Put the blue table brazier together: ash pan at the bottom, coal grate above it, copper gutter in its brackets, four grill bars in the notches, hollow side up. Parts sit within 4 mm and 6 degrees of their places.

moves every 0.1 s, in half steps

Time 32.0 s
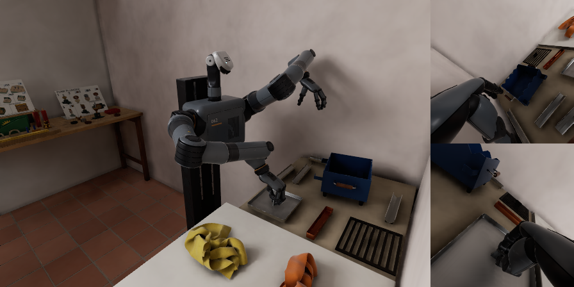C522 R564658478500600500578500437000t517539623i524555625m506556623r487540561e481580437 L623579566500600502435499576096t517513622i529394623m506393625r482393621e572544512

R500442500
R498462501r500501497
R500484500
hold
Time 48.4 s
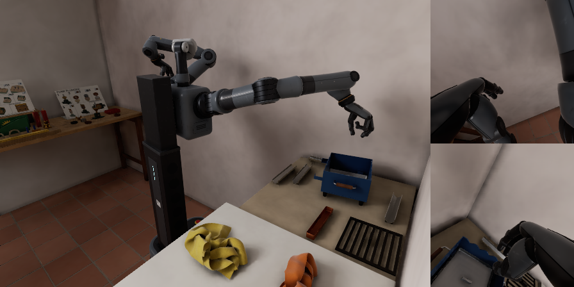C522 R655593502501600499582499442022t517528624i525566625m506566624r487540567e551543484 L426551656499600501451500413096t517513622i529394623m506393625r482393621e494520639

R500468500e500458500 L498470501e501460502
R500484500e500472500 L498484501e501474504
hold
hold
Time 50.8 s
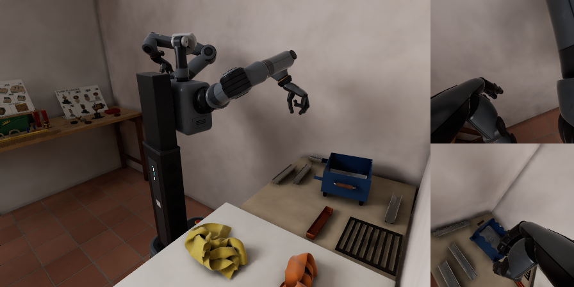C522 R597576533500600501593501463022t517528624i525566625m506566624r487540567e521533469 L426548656499600501451500413096t517513622i529394623m506393625r482393621e494515640

R501500504502498499500
R505504507
R508508510504496499500
R511510513506496498500
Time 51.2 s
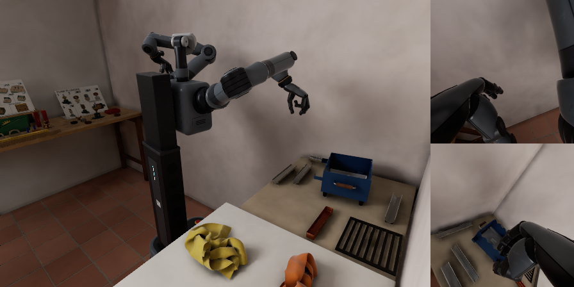C522 R598577535500600503594501465022t517528624i525566625m506566624r487540567e522533469 L426548656499600501451500413096t517513622i529394623m506393625r482393621e494515640

R513510517507494497500
R514512520509494496500
R516514524513492495500e500492504
R519516527515490494500e498488505
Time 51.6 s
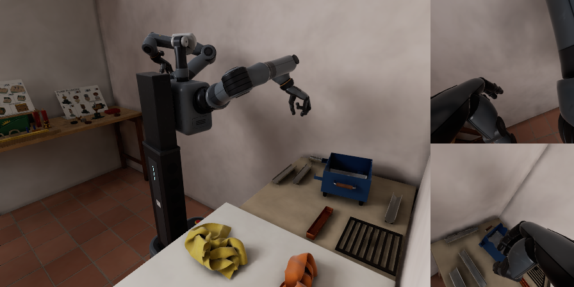C522 R601579539502600509595501469022t517528624i525566625m506566624r487540567e523532470 L426548656499600501451500413096t517513622i529394623m506393625r482393621e494515640

R520516529515490494500e502490506
R519518533517490494500e504492505
R521520537519490493500e505488507
R521520537521490494500e507490506
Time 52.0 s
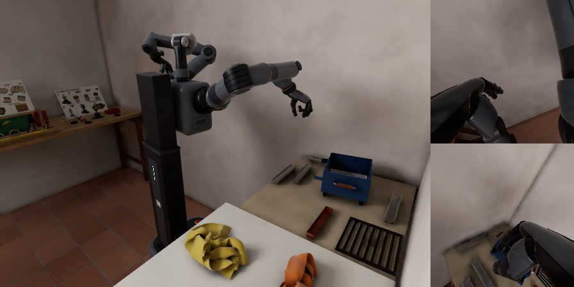C522 R606584547506597523597500477022t517528624i525566625m506566624r487540567e524530471 L426548656499600501451500413096t517513622i529394623m506393625r482393621e494515640

R519520538523488493500e507492506
R519520540525488493500e507492506
R518520540527490492500e507490508
R518518540529490491500e507490508
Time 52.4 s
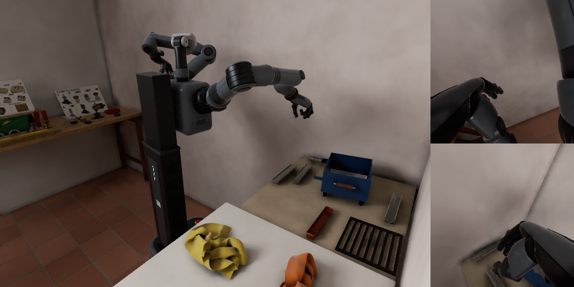C522 R610588556508591541599498485022t517528624i525566625m506566624r487540567e526528473 L426548656499600501451500413096t517513622i529394623m506393625r482393621e494515640

R517516539531490490500e507490508
R516514537533490492500e510490509
R513512534535490491500e512492508
R511510528537492490500e512492508
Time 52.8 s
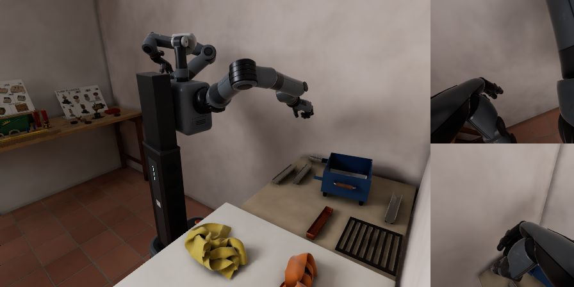C522 R613590565510578562600494492022t517528624i525566625m506566624r487540567e528526475 L426548656499600501451500413096t517513622i529394623m506393625r482393621e494515640

R509506524539494489500e512492510
R509502518539494489500e512494510
R506498510539494489500e514496510
R505496502540496487500e514496510
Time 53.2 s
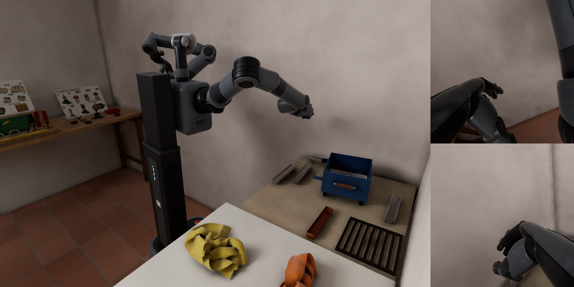C522 R615590569511557582599488495022t517528624i525566625m506566624r487540567e531525477 L426548656499600501451500413096t517513622i529394623m506393625r482393621e494515640

R502494495542498486500
R499490492544500487500e522502513
R492488501548502490500e529504515
R487494518547506499500e538514515
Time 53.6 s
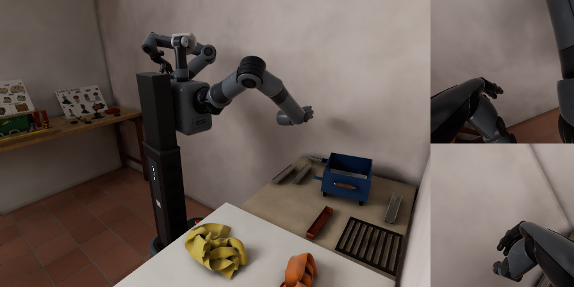C522 R614587569515530594598482490022t517528624i525566625m506566624r487540567e536525479 L426548656499600501451500413096t517513622i529394623m506393625r482393621e494515640

R488502537547512512500e545530513
R493512543545520523500e546542508
R502520533541526529500e542550503
R508526514538532533500e532552499
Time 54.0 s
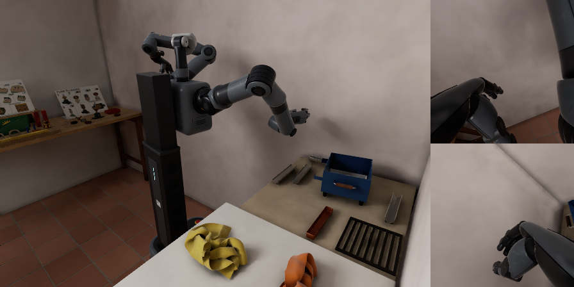C522 R614589577528499596596505472022t517528624i525566625m506566624r487540567e545533481 L426548656499600501451500413096t517513622i529394623m506393625r482393621e494515640

R514530497542538537500
R523516487558544546500e514576482
R535486485584544551500e507588480
R547464471608546553500e500592477
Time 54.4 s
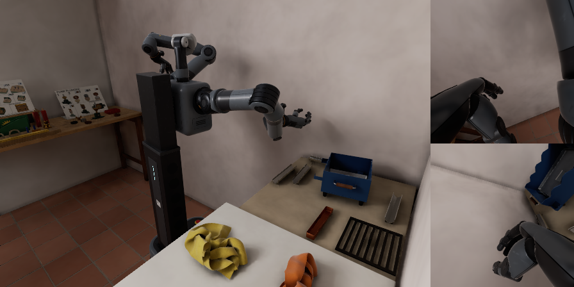C522 R620590574557475578578547459022t517528624i525566625m506566624r487540567e549549478 L426548656499600501451500413096t517513622i529394623m506393625r482393621e494515640

R549454455622548550500e491598478
R549462432625550547500e481596479
R543480411622552544500e471596481
R535496395620554540500e465592486
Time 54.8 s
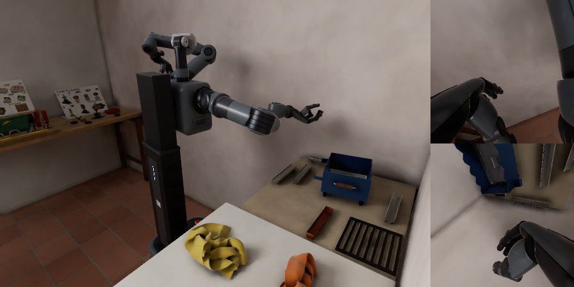C522 R632582554590458506542590511022t517528624i525566625m506566624r487540567e545569474 L426548656499600501451500413096t517513622i529394623m506393625r482393621e494515640

R522512384618558539500e456586487
R511524378614560536500e451580489
R497534375609562533500e445574491
R485542375603564529500e440568493
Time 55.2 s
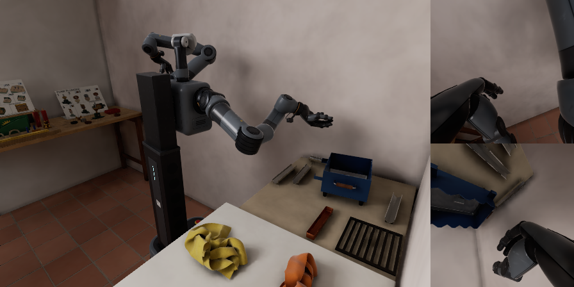C522 R634588529587496451536572559022t517528624i525566625m506566624r487540567e534586471 L426548656499600501451500413096t517513622i529394623m506393625r482393621e494515640

R473544380598564527500e433560493
R462546384593564524500e433554498
R452544390585564521500e432548500
R446540397580562519500e430542503
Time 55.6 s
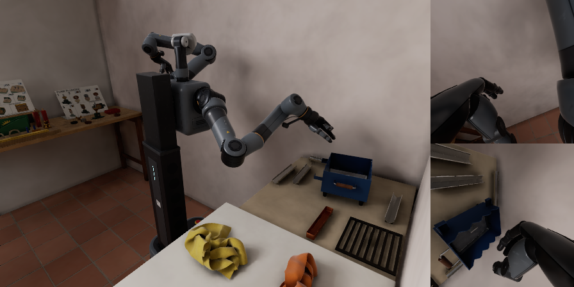C522 R623602500549558435564527572022t517528624i525566625m506566624r487540567e519598470 L426548656499600501451500413096t517513622i529394623m506393625r482393621e494515640

R440536403575562516500e429536506
R435532409568560515500e432530507
R432526412561558513500e432522507
R434518416551554510500e438514505
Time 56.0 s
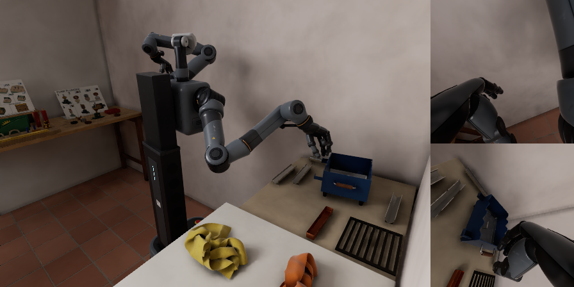C522 R607609481518589458589504545022t517528624i525566625m506566624r487540567e503605472 L426548656499600501451500413096t517513622i529394623m506393625r482393621e494515640

R436510417544550509500e441508503
R438504417537548507500e447502501
R441496420530544506500e451496500
R444492425525540503500e455494500
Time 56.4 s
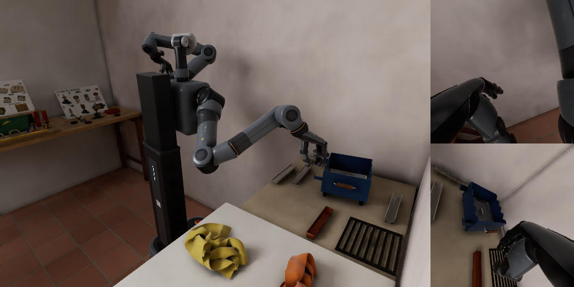C522 R593610465503598480599499513022t517528624i525566625m506566624r487540567e492606472 L426548656499600501451500413096t517513622i529394623m506393625r482393621e494515640

R448490432522536502500e460492500
R451490439518532502500e466492500
R456488446515530501500e468492501
R461488455513526499500e472492500
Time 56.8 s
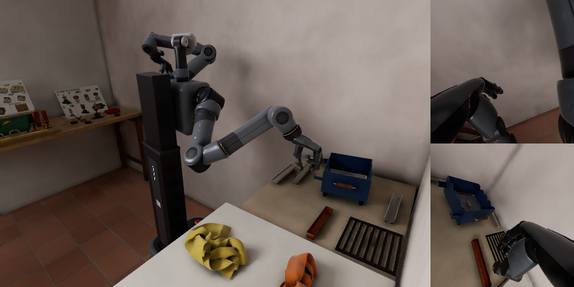C522 R583608453500600493599499489022t517528624i525566625m506566624r487540567e484604473 L426548656499600501451500413096t517513622i529394623m506393625r482393621e494515640

R467490463511520500500e477492500
R471490470509516501500e483494500
R477492479506512500500e487496501
R484496485504510500500e490498502
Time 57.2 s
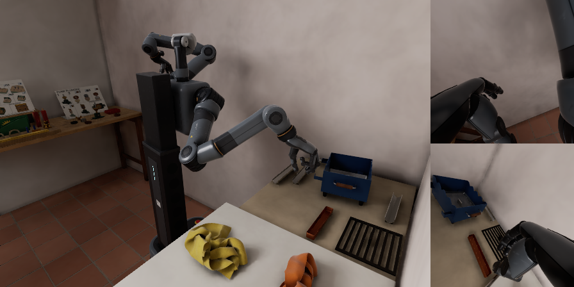C522 R577606447500600500598500478022t517528624i525566625m506566624r487540567e480603473 L426548656499600501451500413096t517513622i529394623m506393625r482393621e494515640

R493498492e496498500
R499498496
hold
hold
R504504499
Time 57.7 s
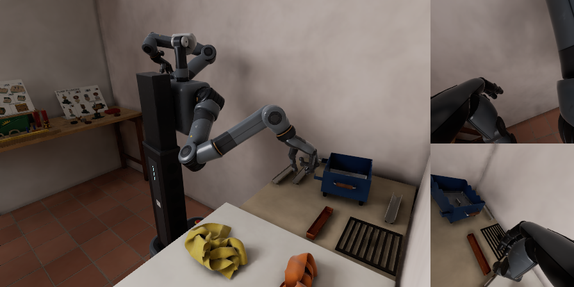C522 R577606447500600500597500477022t517528624i525566625m506566624r487540567e479603473 L426548656499600501451500413096t517513622i529394623m506393625r482393621e494515640

R526526490500506500500
R552548478500512500500
R570562471500514500500
R579564466499512498500
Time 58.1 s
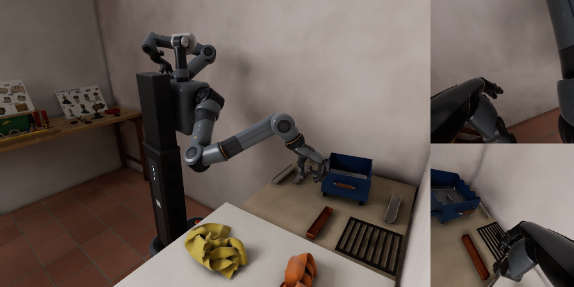C522 R586614443499600500595501470022t517528624i525566625m506566624r487540567e485604472 L426548656500600501451500413096t517513622i529394623m506393625r482393621e494515640

R581564465499512498500
R579562466499514498500
R581562467497516499500
R581562467497516499500
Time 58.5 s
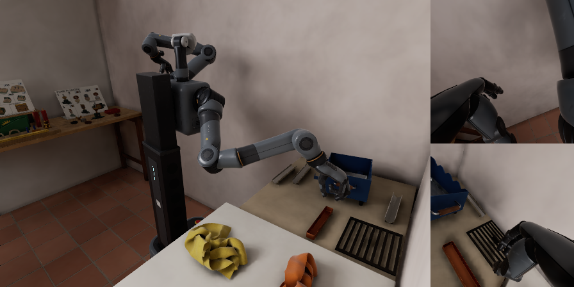C522 R603628435500600501592501461022t517528624i525566625m506566624r487540567e500606472 L426548656500600501451500413096t517513622i529394623m506393625r482393621e494515640

R581562467499520498500
R583562466499524498500
R581562467497524499500
R578564468497524499500
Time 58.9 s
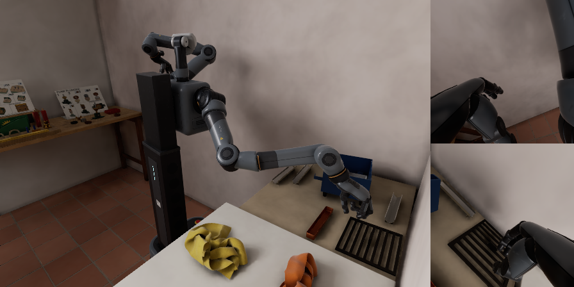C522 R620641427499600501585501447022t517528624i525566625m506566624r487540567e518605475 L426548656500600501451500413096t517513622i529394623m506393625r482393621e494515640

R568560472497522499500
R555550477497518499500
R532528488
R509508496
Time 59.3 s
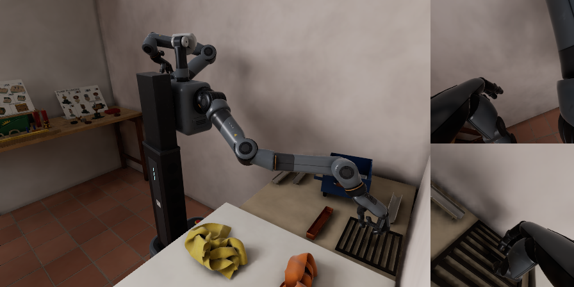C522 R632651423499600500578501437022t517528624i525566625m506566624r487540567e533602480 L426548656499600501451500413096t517513622i529394623m506393625r482393621e494515640

hold
hold
R505510492499500498500
R510520486
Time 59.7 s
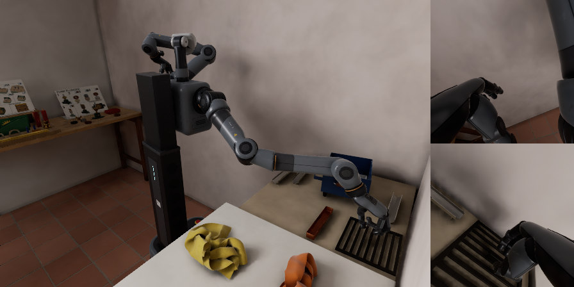C522 R632652422500600500578500437022t517528624i525566625m506566624r487540567e534602480 L426548656500600501451500413096t517513622i529394623m506393625r482393621e494515640

R507526491
R503528497
R500528500
R500526500
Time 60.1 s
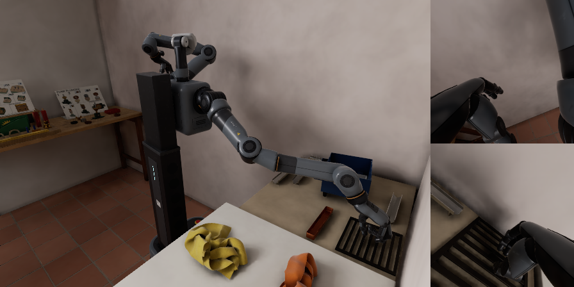C522 R633658421500600500578500437022t517528624i525566625m506566624r487540567e537602482 L426548656499600501451500413096t517513622i529394623m506393625r482393621e494515640

R500520500
R500512500
hold
R500500500
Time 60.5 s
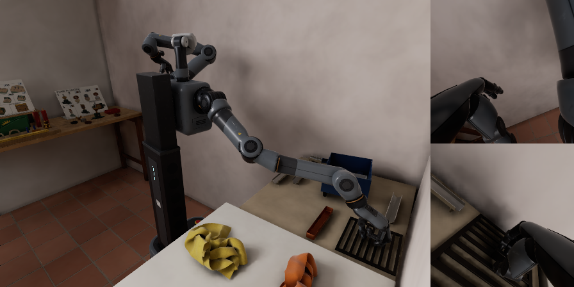C522 R633661420500600500578500437022t517528624i525566625m506566624r487540567e538602483 L426548656499600501451500413096t517513622i529394623m506393625r482393621e494515640

hold
hold
R501500502500502500500t500504500i500498500m500498500
R501502502t500506500i500496500m500496500
Ri500495500m500496500
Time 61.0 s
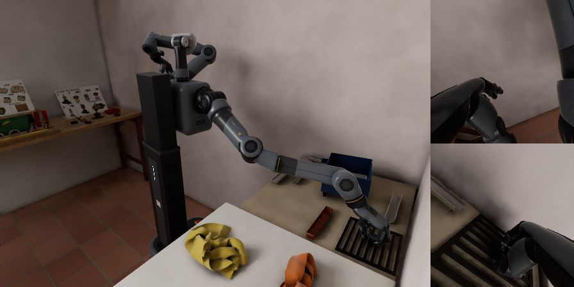C522 R633661421500600500577500436015t517532624i525564625m506563624r487540567e538602483 L426548656499600501451500413096t517513622i529394623m506393625r482393621e494515640

Rt500505500i500495500m500496500
Rt500505500i500495500m500496500
Rt500505500i500495500m500496500
Rt500505500i500495500m500496500
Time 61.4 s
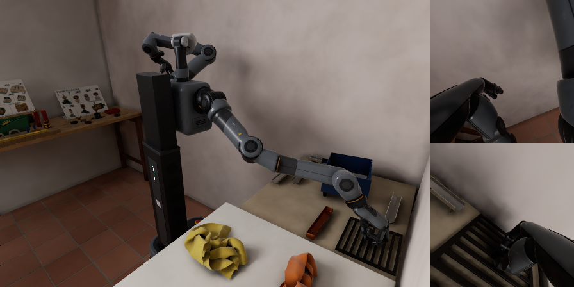C522 R633661421500600500577500436006t517536624i524558625m506559624r487540567e538602483 L426548656499600501451500413096t517513622i529394623m506393625r482393621e494515640

Rt500500499m500495500
Rt501508498i500496499m500498499
Rt502521492i499490496m500492496r500500498
Rt504532485i499485493m500487492r500500497
Rt505535482i499483492m500485492
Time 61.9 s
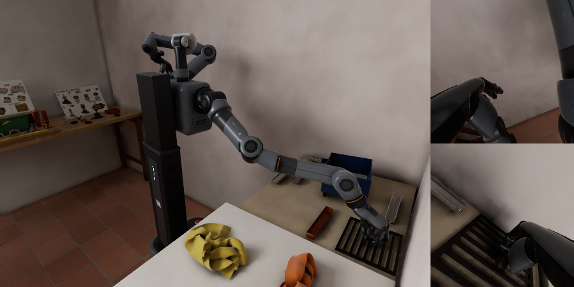C522 R633661421500600500577500436002t516538624i524557625m506557624r487541565e538602483 L426548656499600501451500413096t517513622i529394623m506393625r482393621e494515640

Ri499482492m500485492r500500497
Rr500500497
R500496500r500500497
R500490500r500500497
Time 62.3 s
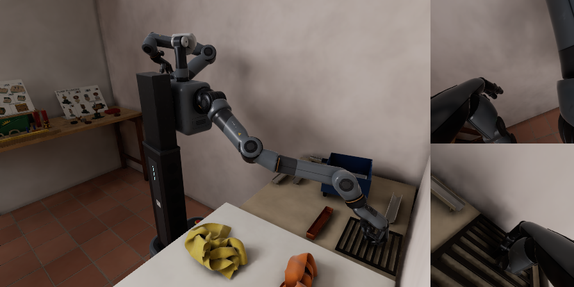C522 R633661421500600500577500436002t516539623i524557625m506557624r487541562e538602483 L426548656499600501451500413096t517513622i529394623m506393625r482393621e494515640

R500476500
R500460500t506533483r500501497
R500440500
R498432501
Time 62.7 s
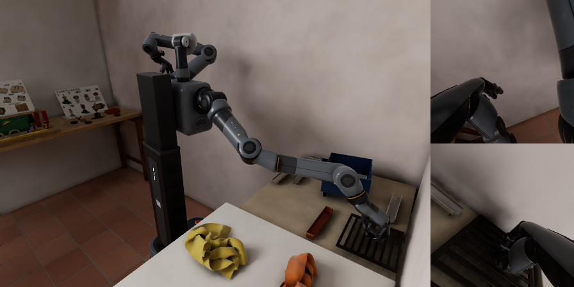C522 R633656421500600500577500436002t516539623i524557625m506557624r487541558e536602481 L426548656499600501451500413096t517513622i529394623m506393625r482393621e494515640

R499450503r500501499
hold
R500494500
hold
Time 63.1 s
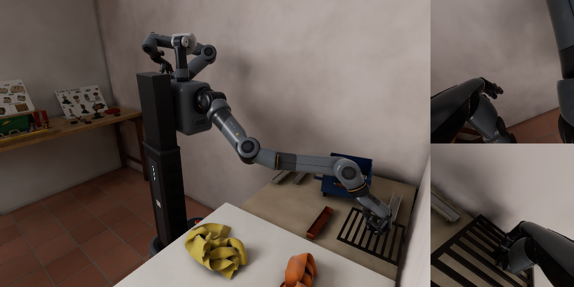C522 R633650420500600500577500436002t516539623i524557625m506557624r486542557e535601480 L426548656499600501451500413096t517513622i529394623m506393625r482393621e494515640

hold
hold
hold
R497490503
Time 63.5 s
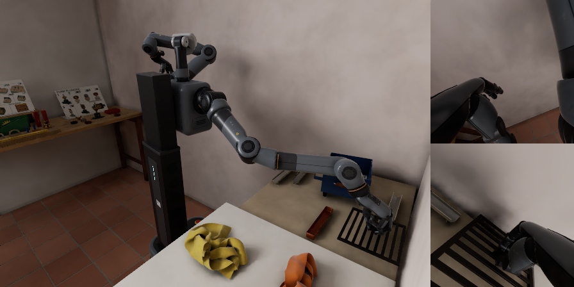C522 R633650420500600500577500436002t516539623i524557625m506557624r486542557e535601480 L426548656499600501451500413096t517513622i529394623m506393625r482393621e494515640

R497490503
hold
hold
R501458525500498500500
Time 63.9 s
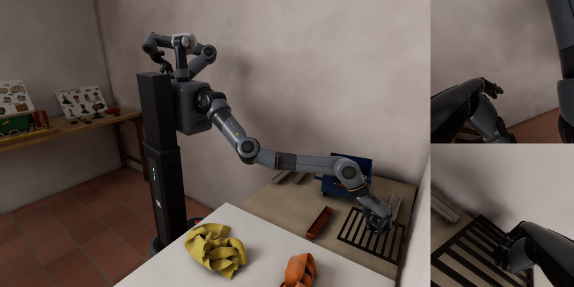C522 R633650421500600500577500436002t516539623i524557625m506557624r486542557e535601480 L426548656499600501451500413096t517513622i529394623m506393625r482393621e494515640

R501426549500496500500
R498406563499492498500
R490406568499490498500e468504484
R486412576499492498500e472504487
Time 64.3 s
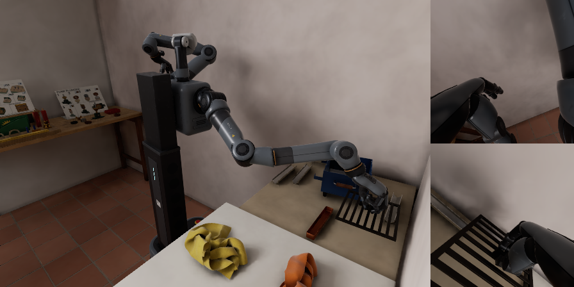C522 R633634433501600499580499440002t516539623i524557625m506557624r486542557e529603477 L426548656499600501451500413096t517513622i529394623m506393625r482393621e494515640

R489422583500494500500e481504494
R503440593502498499500
R519458600
R529468604
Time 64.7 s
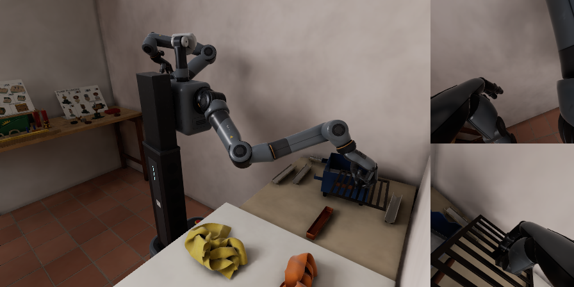C522 R634623452502600500581498442002t516539623i524557625m506557624r486542557e528604478 L426548656499600501451500413096t517513622i529394623m506393625r482393621e494515640

R533476603499500498500
R534480605
R534486605500496500500
R533488603500494500500
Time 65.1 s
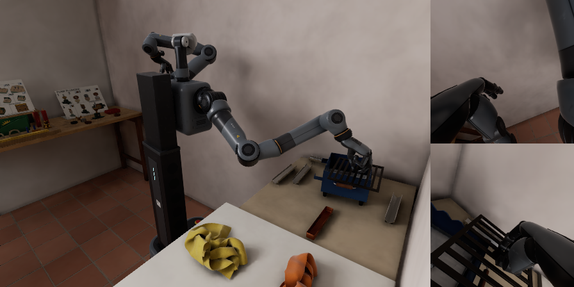C522 R642620473503600499582497442002t516539623i524557625m506557624r486542557e535605484 L426548656499600501451500413096t517513622i529394623m506393625r482393621e494515640

R534494605501492497500
R531500604501492497500t507532484m500484491e532500528
R528506601500492500500e530500529
R519508585500492500500e523502527
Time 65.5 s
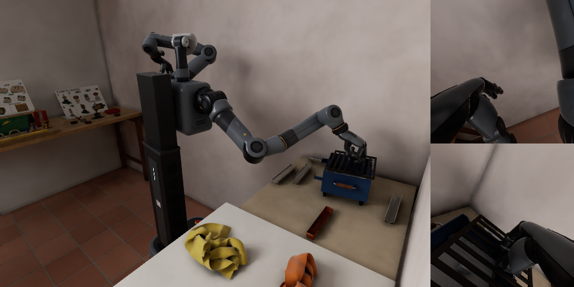C522 R649621495504600499585496447002t517539623i524557625m506557624r486542557e543606491 L426548656499600501451500413096t517513622i529394623m506393625r482393621e494515640

R513508563501494497500
R505504535
hold
hold
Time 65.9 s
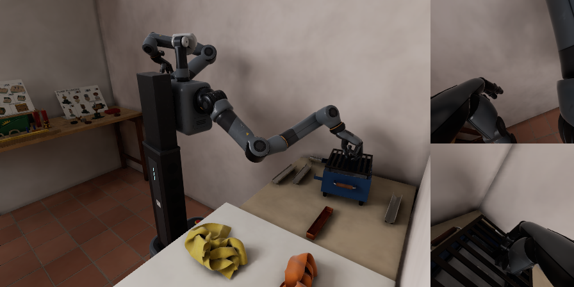C522 R651624504504600499586496449002t517539623i524557625m506557624r486542557e545607494 L426548656499600501451500413096t517513622i529394623m506393625r482393621e494515640

hold
hold
R498492501
R497494499498498501500
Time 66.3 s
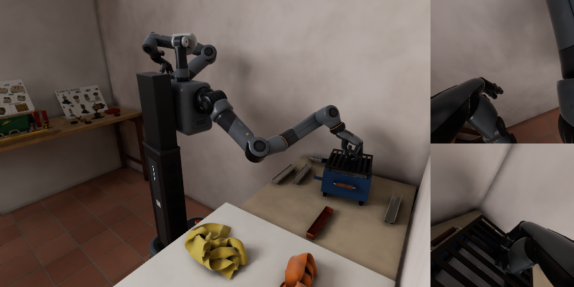C522 R651624504505600500586496449002t517539623i524557625m506557624r486542557e545607494 L426548656499600501451500413096t517513622i529394623m506393625r482393621e494515640

R497496497498496501500
R494498496498496501500
R495502498
R496506500
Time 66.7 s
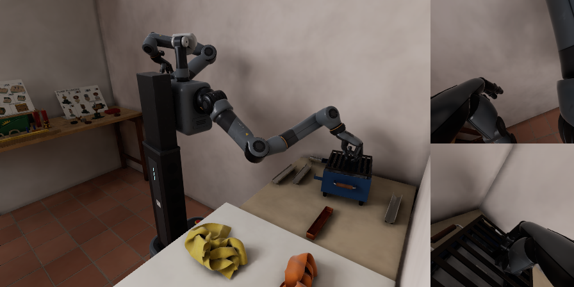C522 R651625503504600498587496451002t517539623i524557625m506557624r486542557e544607493 L426548656499600501451500413096t517513622i529394623m506393625r482393621e494515640

R498510501
R498518501
R498532501
R496542501
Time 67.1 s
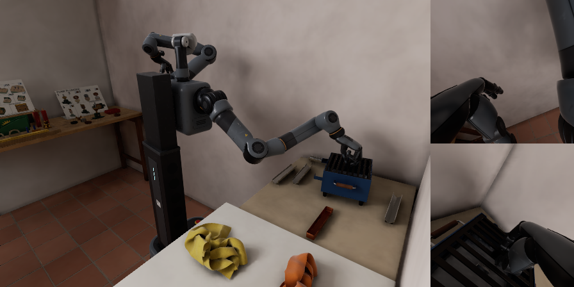C522 R651631503504600498587496451002t517539623i524557625m506557624r486542557e543608494 L426548656499600501451500413096t517513622i529394623m506393625r482393621e494515640

R496548501
R498542501
R498534501
R498522501
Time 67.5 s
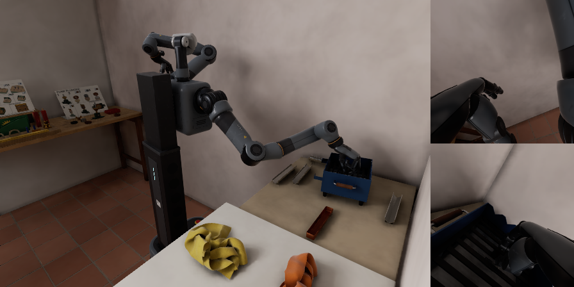C522 R651641503504600498587496451002t517539623i524557625m506557624r486542557e541611495 L426548656499600501451500413096t517513622i529394623m506393625r482393621e494515640

R496514501
R498504501
hold
Rt505532484i498481491
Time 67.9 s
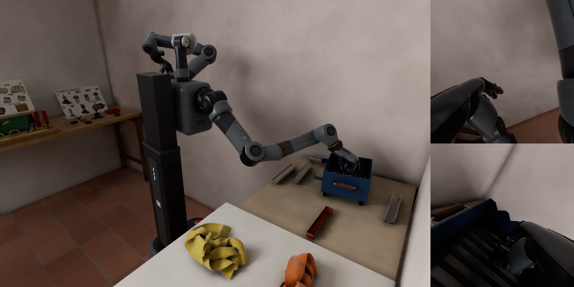C522 R651644503504600498587496451002t517539623i524557625m506557624r486542557e540612496 L426548656499600501451500413096t517513622i529394623m506393625r482393621e494515640

hold
R496492501
R496498501t502517494i499490496m500492496
Rt501500500i500501500m500499500
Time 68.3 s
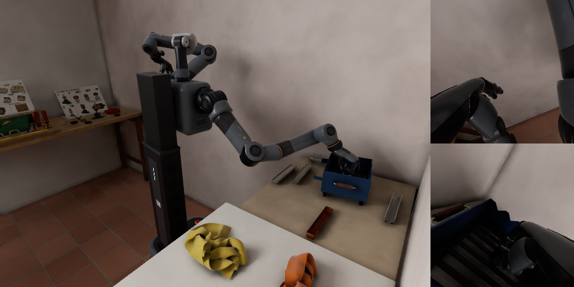C522 R651644503504600498587496451002t517539623i524557625m506557624r486542557e540612495 L426548656499600501451500413096t517513622i529394623m506393625r482393621e494515640

R498496501t500499500m500501500
Rt500499500i500501500m500501500
R498496501t500499499i500502499m500502499
R498494501t500498499i500502499m500502499
